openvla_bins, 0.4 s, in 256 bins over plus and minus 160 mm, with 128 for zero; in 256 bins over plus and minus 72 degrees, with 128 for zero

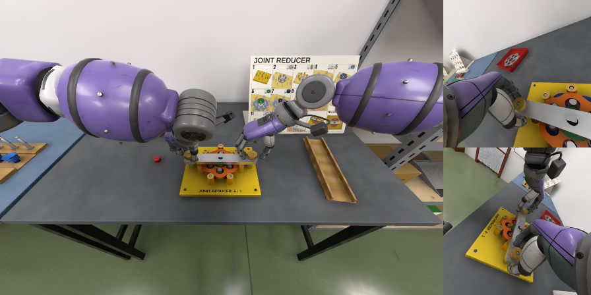R 96 22 453, 0 71 71, -99 -8 9, 40, tips 15 19 124, 23 75 126, 7 74 125, -10 40 66. L -102 25 451, 1 71 70, 68 52 -52, 40, tips 15 -19 124, 24 -75 125, 7 -74 125, -10 -41 66. Base. Head 0 45. Camera 416, 0 -71 -71

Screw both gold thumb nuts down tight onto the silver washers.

128 128 128 128 70 70 107 128 128 128 128 128 128 128 128 128 128 128 128 128 129 128 128 70 71 105 128 128 128 128 128 128 128 128 128 128 128 128 128 128 128 128 128
